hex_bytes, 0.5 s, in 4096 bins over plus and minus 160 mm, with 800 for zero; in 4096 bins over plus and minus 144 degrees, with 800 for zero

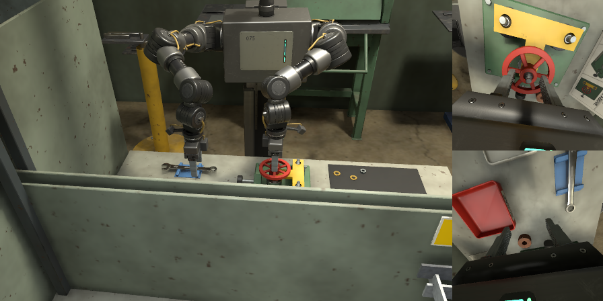R -139 870 1076, 0 100 0, 14 0 99, 72. L 135 881 1092, 0 100 0, -14 0 -99, 52. Camera 1019, -2 60 80, 100 4 0

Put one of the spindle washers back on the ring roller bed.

804800800800800800583AFE7245A8800800800A13
